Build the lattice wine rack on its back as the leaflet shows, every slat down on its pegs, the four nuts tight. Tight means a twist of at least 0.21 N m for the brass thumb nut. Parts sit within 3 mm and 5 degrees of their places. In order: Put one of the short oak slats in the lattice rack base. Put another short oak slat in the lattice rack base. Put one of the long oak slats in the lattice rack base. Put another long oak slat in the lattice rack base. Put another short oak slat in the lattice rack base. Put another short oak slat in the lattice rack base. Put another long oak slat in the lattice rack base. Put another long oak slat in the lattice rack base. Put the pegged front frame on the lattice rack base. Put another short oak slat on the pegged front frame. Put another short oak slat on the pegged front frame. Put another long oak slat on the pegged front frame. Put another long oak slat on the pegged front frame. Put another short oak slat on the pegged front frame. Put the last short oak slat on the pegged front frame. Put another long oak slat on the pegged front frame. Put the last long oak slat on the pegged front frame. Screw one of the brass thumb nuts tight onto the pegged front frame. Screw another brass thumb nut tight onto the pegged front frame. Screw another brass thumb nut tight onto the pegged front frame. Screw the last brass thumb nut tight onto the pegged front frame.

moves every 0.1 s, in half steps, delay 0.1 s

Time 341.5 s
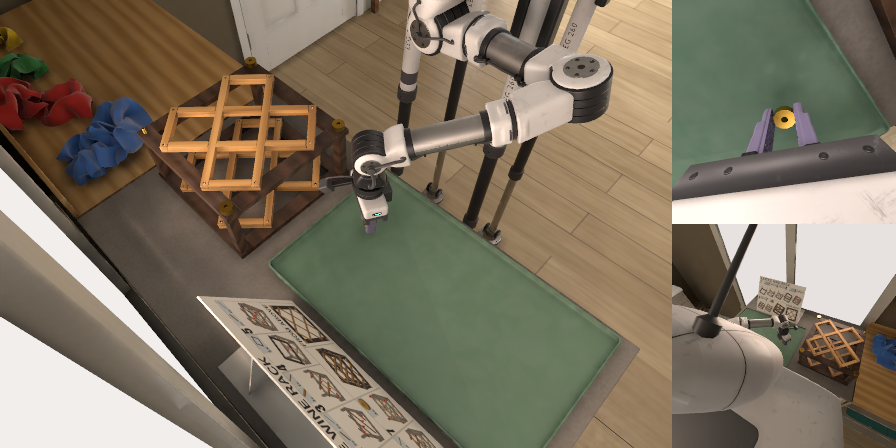C557 R514725396500600500475500597026e600643409

R500472500
R500484500
R500492500
hold
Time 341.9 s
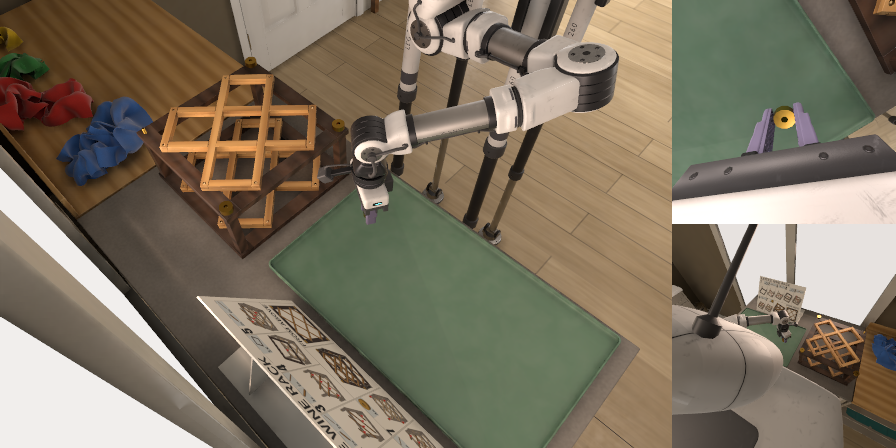C557 R514718396500600500475500597026e601639410

hold
R500464503
R500424503
R501402501e510468518
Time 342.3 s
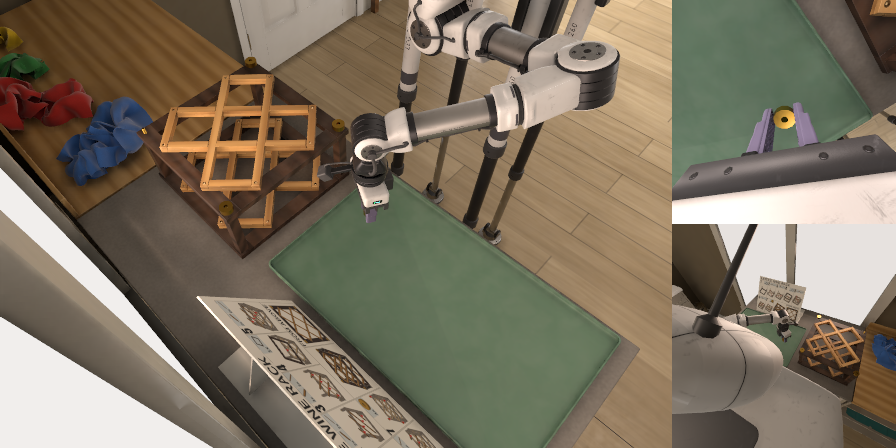C557 R514714396500600500475500597026e601638411

R496400501500498500500e504496504
R473410507500490500500e483490491
R448426515501478499500e451488473
R423446525501464499500e428488461
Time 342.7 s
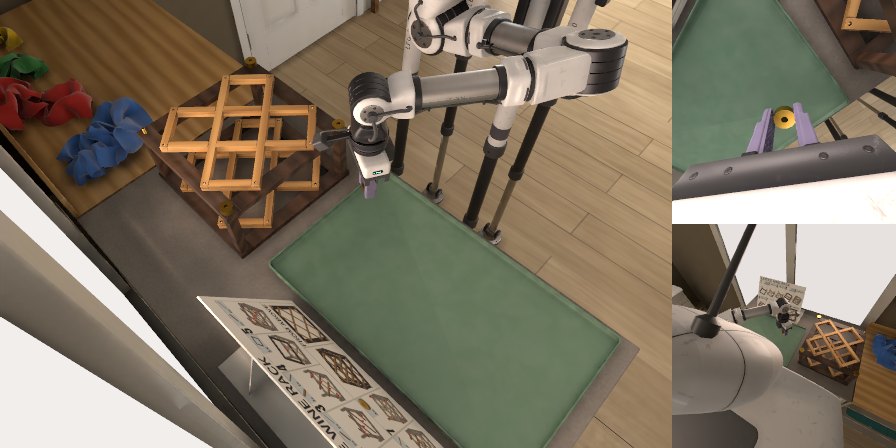C557 R512693397499600500472500596026e601633412

R406464530500454500500e414494455
R402472532499450501500e407494460
R404478533499450501500e404502462
R404482536500450500500e400500469
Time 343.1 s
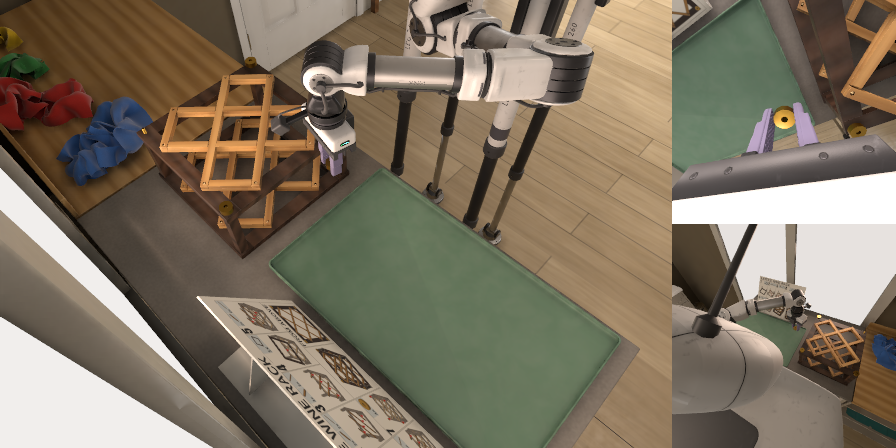C557 R493684404500600500443500582026e583631404

R401486536500448500500e398490479
R401486536499448501500e397500484
R401486536500450503500e397496492
R401490536501450501500e400484503
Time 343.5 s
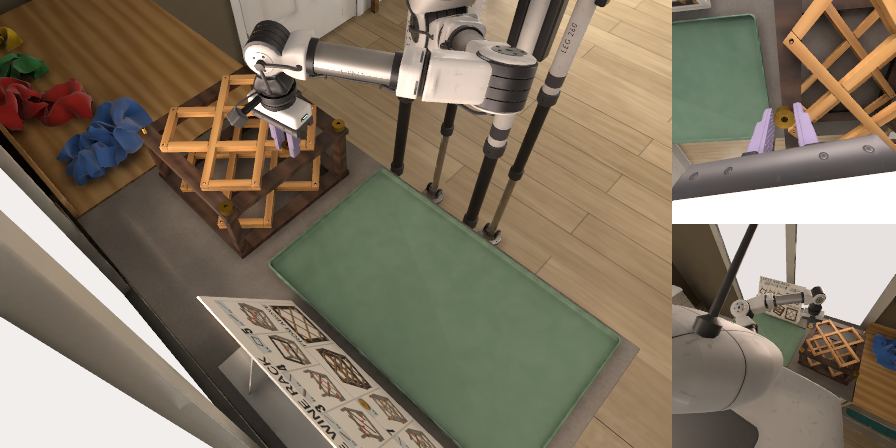C557 R472680412500600500416501554026e560631399

R399492535500448500500e397494506
R399494535499448501500e394510509
R399498535499450501500e397504518
R402498535499450501500
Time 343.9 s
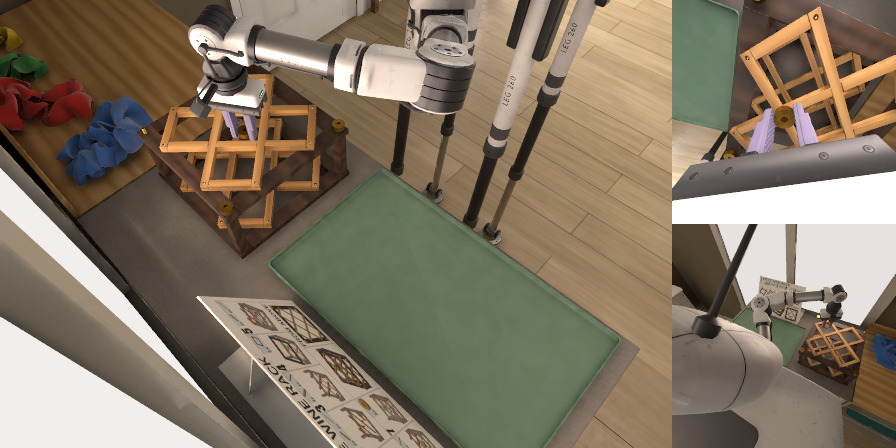C557 R450679419500600500402500519026e537630400

R402498535499450501500
R401500533499450501500
R398504533500450503500
R395506533500450503500
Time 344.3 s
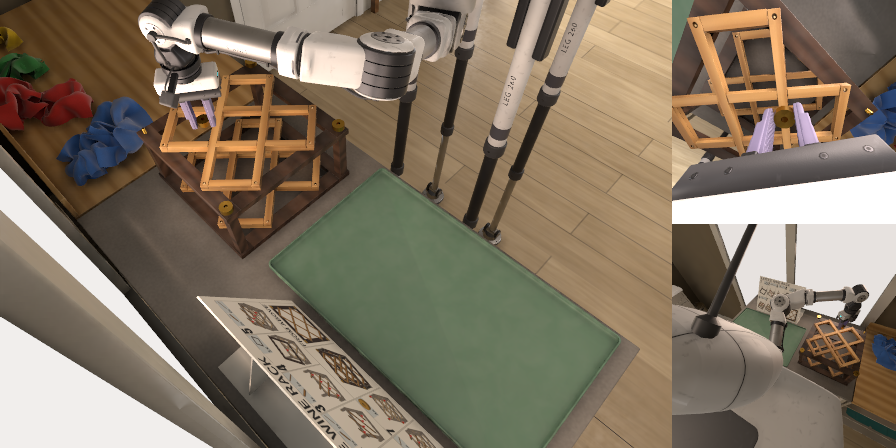C557 R428678427501600500402501481026e515628408

R396508532500448500500
R399510535499448501500
R402514535499450501500
R409524530499458501500
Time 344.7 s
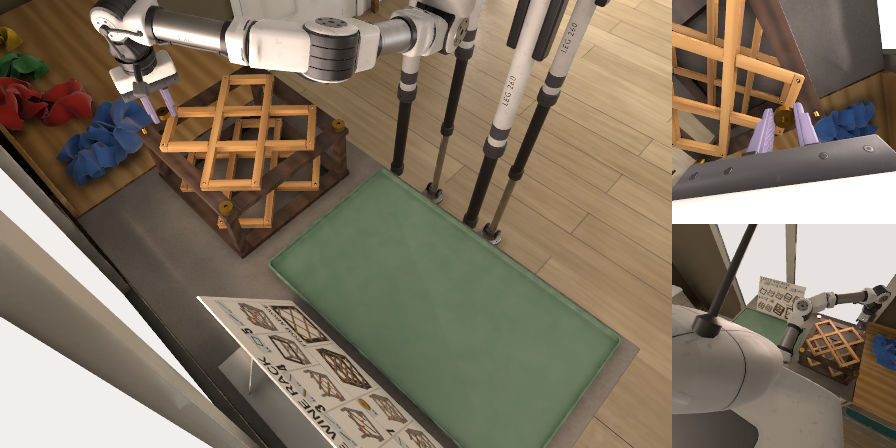C557 R406680435501600500416501445026e494631422

R419534526499466501500
R443540517499480501500
R470538507
R490524499
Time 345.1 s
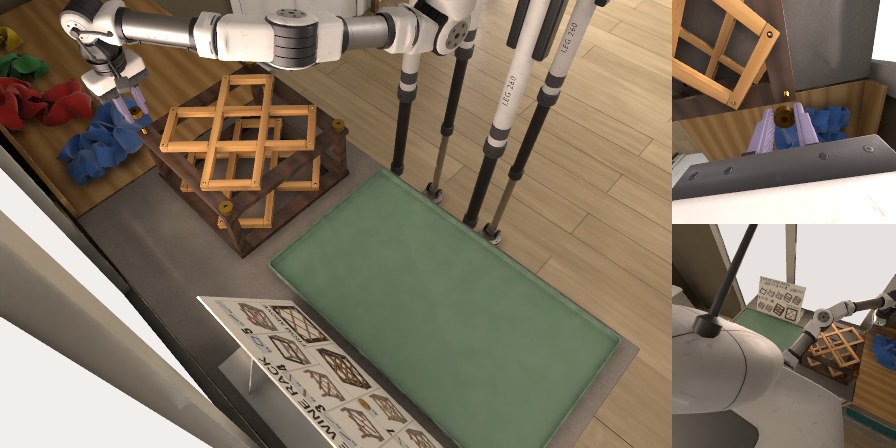C557 R389687441501600500433500426026e478638438

R499508499
hold
hold
R507502493
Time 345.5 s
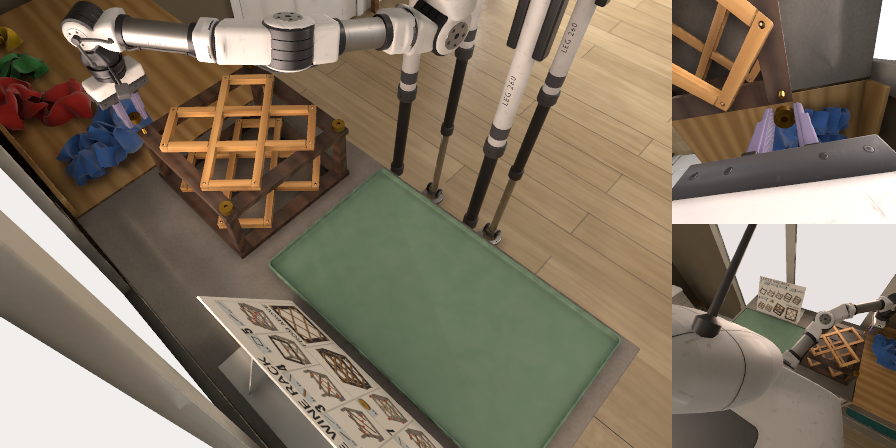C557 R388690441500600499433500426026e477640438

R516506487
R519508485
R517506486
R510502493
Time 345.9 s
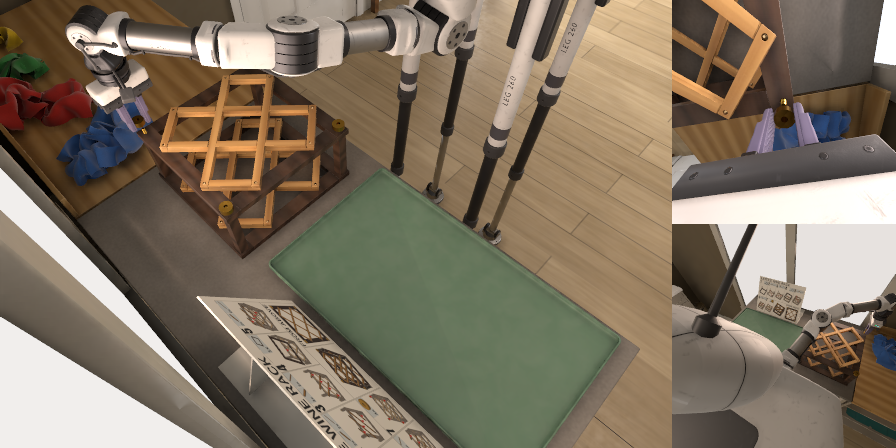C557 R390691439500600499433500426026e480639434

R503500497
hold
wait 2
R499498499
R499502499
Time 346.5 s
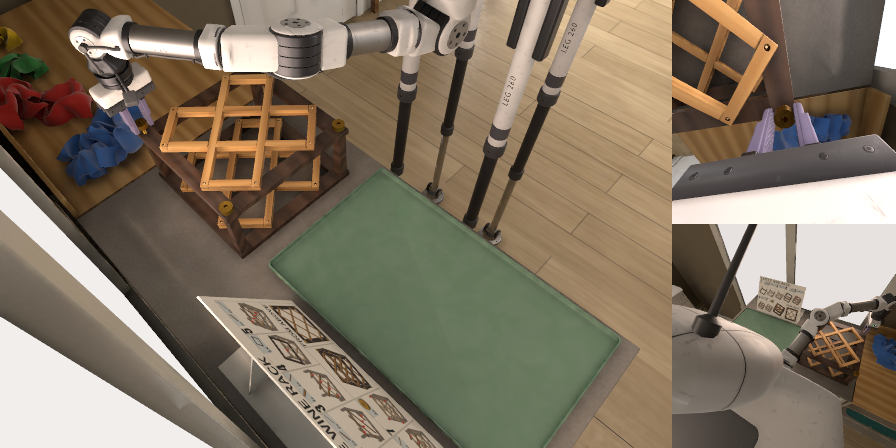C557 R391691438500600499433500426026e481639433

R500508500
R500512500
R500514500501508501500
R501510499500550500500
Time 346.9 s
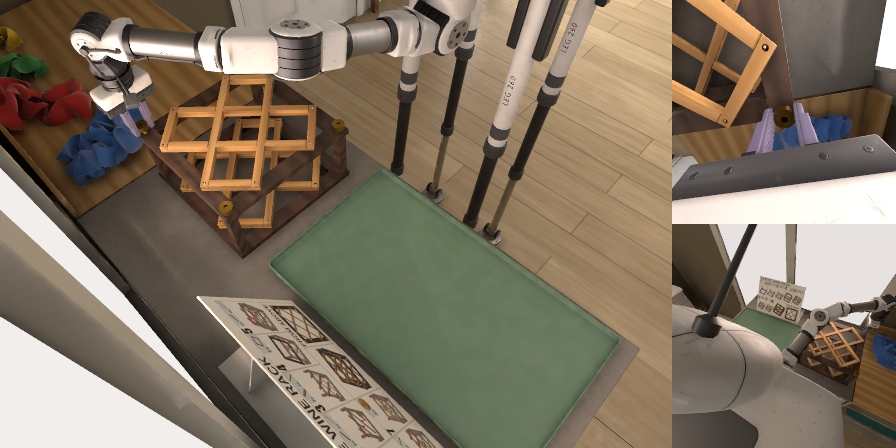C557 R391693438500600500432500426025e481640432

R500504497500594500500
R500504497500614500500
R500504497500620500500
R499504499500620500500
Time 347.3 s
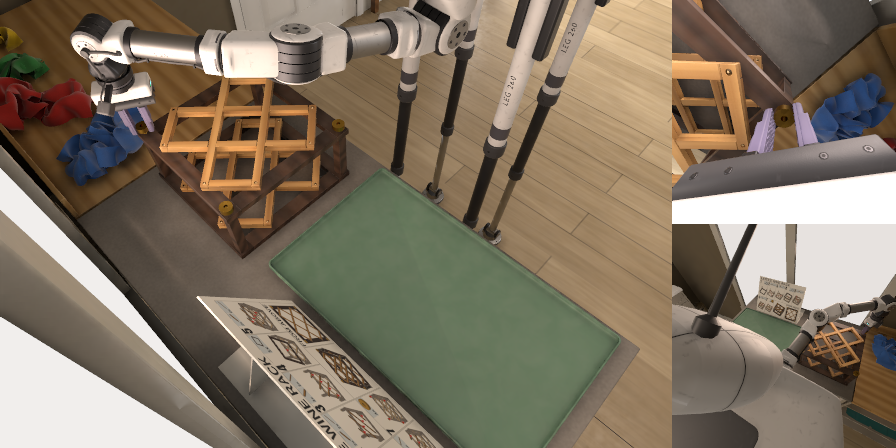C557 R391694438500600500401500486025e481641432

R499504499500620500500
R499504499500620500500
R499504499500620500500
R499506499500620500500
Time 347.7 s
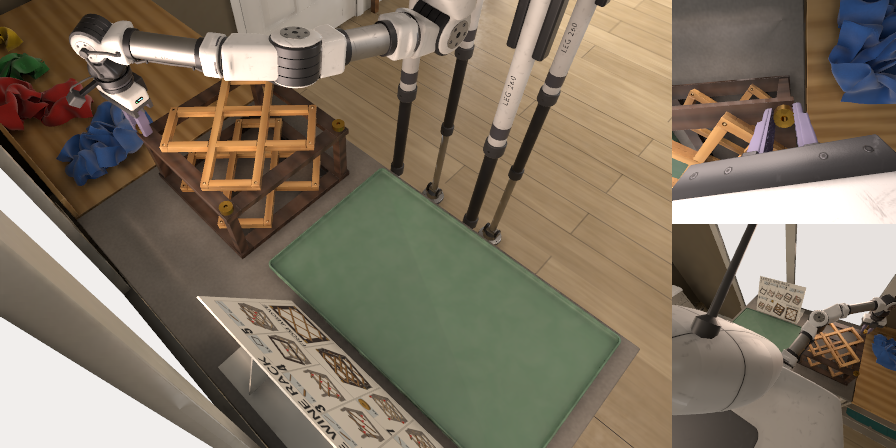C557 R390694438500600500427500569025e480643432

R500506500500620500500
R499506501500620500500
R499506501500620500500
R501506501500620500500
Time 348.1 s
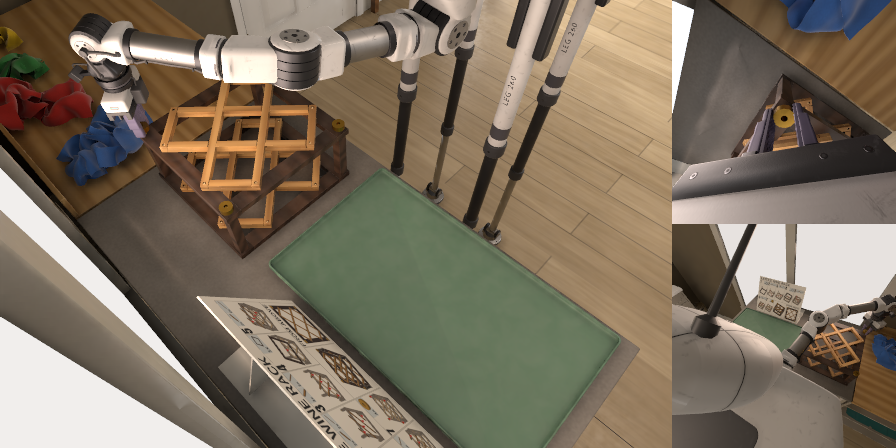C557 R390694438500600500508500600025e480644432

R501506501500620500500
R501506501500620500500
R501506501500620500500
R503506500500622500500
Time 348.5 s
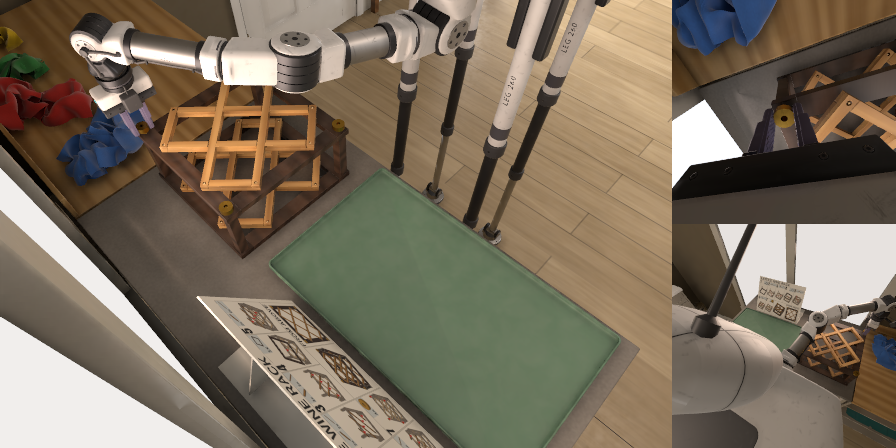C557 R391694439500600500583500556025e480645432

R503506500500622500500
R503506500500620500500
R503506500500620500500
R504506499500620500500
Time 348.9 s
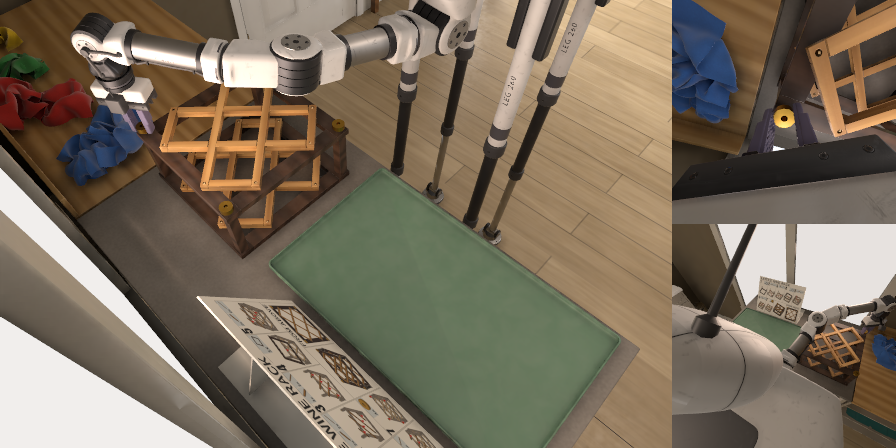C557 R391694439500600500595500470025e480646431

R504506499500620500500
R504506499500620500500
R503506500500612500500
R503506500500570500500
